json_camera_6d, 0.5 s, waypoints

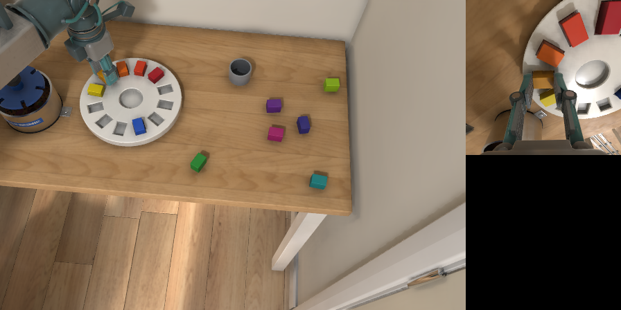R -276 -177 916, -3 43 90, 76 60 -26, 29. Base. Camera 801, 4 -43 -90
{"arm": {"position": [-0.276, -0.177, 0.916], "rotation": [0.650, -0.677, 0.344, 0.759, 0.598, -0.257], "gripper": 0.029}, "base": [0.000, 0.000, 0.000]}

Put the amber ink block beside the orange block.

{"arm": {"position": [-0.276, -0.176, 0.918], "rotation": [0.650, -0.675, 0.350, 0.760, 0.595, -0.264], "gripper": 0.044}, "base": [0.000, 0.000, 0.000]}
